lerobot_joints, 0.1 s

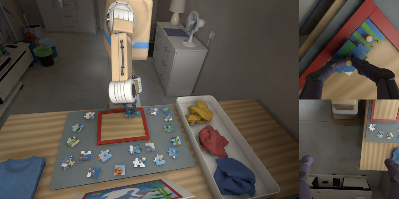R joints 164 -20 -132 72 7 83 147, 279 54 616, 0 0 -100, 0 100 0, 126, tips 0 -74 146, 0 74 147. L joints 9 56 -117 123 34 -64 29, -15 288 56, 0 0 -100, -71 71 0, 6, tips 0 11 145, 0 -12 146. Torso joints 669. Base. Camera 59 970 805, -21 -71 -68, -98 19 10
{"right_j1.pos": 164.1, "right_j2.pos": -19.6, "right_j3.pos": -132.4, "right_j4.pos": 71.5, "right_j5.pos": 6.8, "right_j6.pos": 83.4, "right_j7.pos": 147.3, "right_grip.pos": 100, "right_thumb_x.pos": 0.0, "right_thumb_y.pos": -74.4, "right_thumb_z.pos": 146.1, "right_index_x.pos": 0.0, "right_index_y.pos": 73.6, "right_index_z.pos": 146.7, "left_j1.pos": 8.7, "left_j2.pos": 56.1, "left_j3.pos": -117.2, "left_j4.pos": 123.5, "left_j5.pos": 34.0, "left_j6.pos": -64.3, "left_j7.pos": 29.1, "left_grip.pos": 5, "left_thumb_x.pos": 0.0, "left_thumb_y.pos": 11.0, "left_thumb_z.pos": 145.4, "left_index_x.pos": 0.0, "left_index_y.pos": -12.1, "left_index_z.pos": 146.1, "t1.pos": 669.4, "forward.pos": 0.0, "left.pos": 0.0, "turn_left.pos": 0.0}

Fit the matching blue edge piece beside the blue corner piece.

{"right_j1.pos": 164.1, "right_j2.pos": -19.6, "right_j3.pos": -132.4, "right_j4.pos": 71.5, "right_j5.pos": 6.8, "right_j6.pos": 83.4, "right_j7.pos": 147.3, "right_grip.pos": 100, "right_thumb_x.pos": 0.0, "right_thumb_y.pos": -74.4, "right_thumb_z.pos": 146.1, "right_index_x.pos": 0.0, "right_index_y.pos": 73.6, "right_index_z.pos": 146.8, "left_j1.pos": 8.7, "left_j2.pos": 55.9, "left_j3.pos": -116.9, "left_j4.pos": 122.9, "left_j5.pos": 32.9, "left_j6.pos": -64.1, "left_j7.pos": 30.1, "left_grip.pos": 0, "left_thumb_x.pos": 0.0, "left_thumb_y.pos": 3.3, "left_thumb_z.pos": 142.7, "left_index_x.pos": 0.0, "left_index_y.pos": 0.8, "left_index_z.pos": 140.8, "t1.pos": 669.4, "forward.pos": 0.0, "left.pos": 0.0, "turn_left.pos": 0.0}
